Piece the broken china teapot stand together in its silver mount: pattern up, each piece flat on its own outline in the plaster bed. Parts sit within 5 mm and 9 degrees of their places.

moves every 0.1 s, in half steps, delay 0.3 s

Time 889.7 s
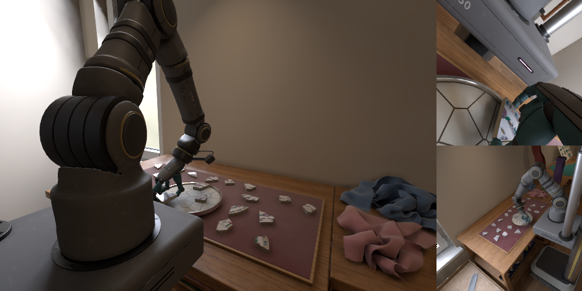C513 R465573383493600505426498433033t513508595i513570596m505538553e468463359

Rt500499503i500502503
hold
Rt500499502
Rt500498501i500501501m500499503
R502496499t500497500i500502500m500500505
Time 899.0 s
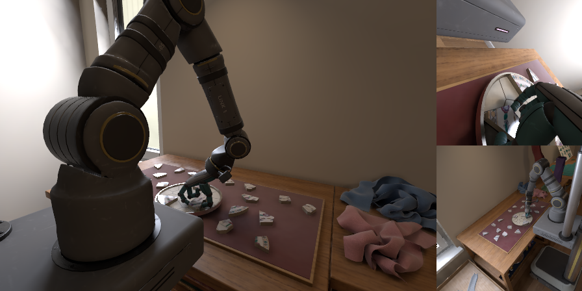C513 R486576378499600500404499527025t514514591i514564592m505537553e481462352

R502450499m500500505
R500472497
hold
hold
hold
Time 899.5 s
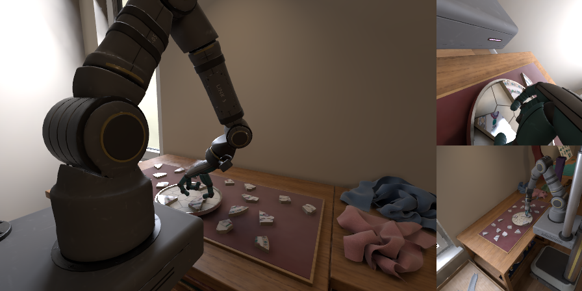C513 R486568378499600500404499527024t514514591i514565592m505537562e478458346

B500503500
B500512500
B500525500
B500537501
B499548501
B499556500
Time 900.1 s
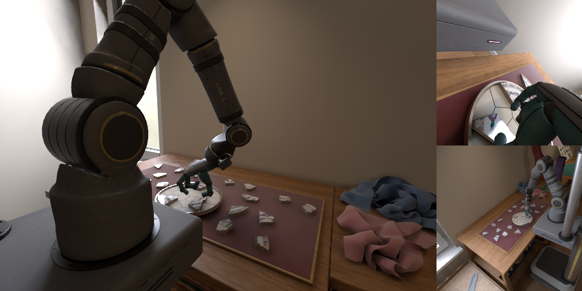C513 R485568379498600500404498527025t514514591i514565592m505537562e476458347

B499561500
B499563501
B499562501
B500558501
B500551500
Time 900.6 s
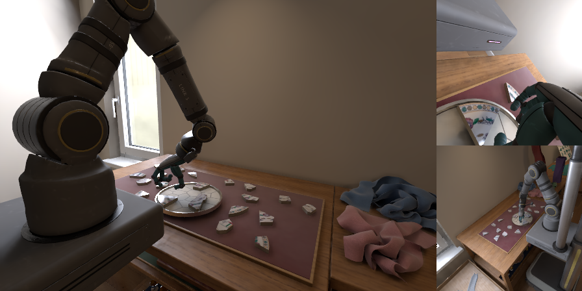C513 R458568394499600500404499527025t514514591i514565592m505537562e447458364

B500542500
B499531500
B500518500
hold
hold
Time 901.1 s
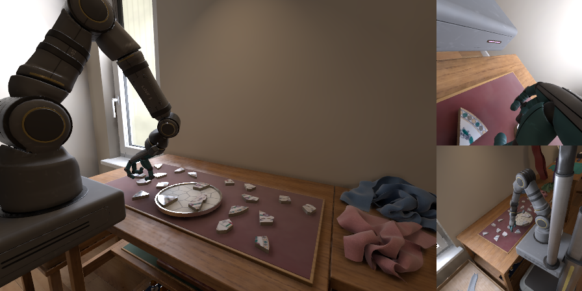C513 R435568407499600500404499527025t514514591i514565592m505537562e427458375

hold
hold
hold
hold
R504512544500516500500t499499500i499501500
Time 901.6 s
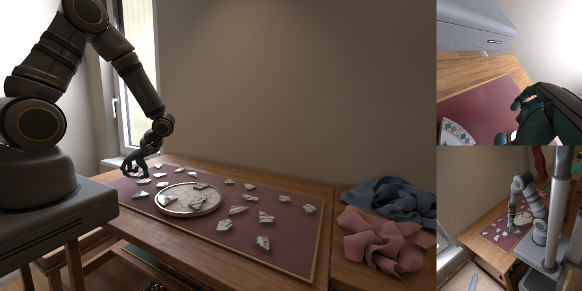C513 R432568409499600500404499527025t514514591i514565592m505537562e423458377

R504524583499530498500t499496500i499504499
R503534595500534497500
R502534577500528497500
R502524545502518499500i500501500
hold
